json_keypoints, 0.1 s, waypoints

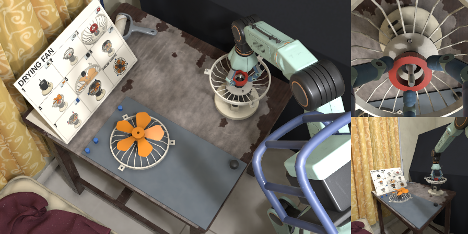R 459 -189 161, 0 0 -100, -82 57 0, 49, tips 0 -31 146, 29 16 146, -29 16 146. Base. Camera -31 670 1664, 32 -35 -88, -76 -65 -2
{"arm": {"points": [458.8, -189.1, 281.1, 486.9, -208.3, 161.0, 430.6, -169.1, 161.2], "thumb": [0.0, -31.0, 146.2], "index": [28.6, 16.2, 146.1], "middle": [-28.7, 16.5, 146.1]}, "base": [0.0, 0.0, 0.000]}

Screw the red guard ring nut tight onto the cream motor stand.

{"arm": {"points": [457.2, -188.5, 275.6, 479.7, -203.8, 155.6, 435.0, -172.6, 155.6], "thumb": [0.0, -18.3, 141.8], "index": [12.7, 7.0, 140.0], "middle": [-13.4, 5.9, 140.2]}, "base": [0.1, 0.4, 0.000]}
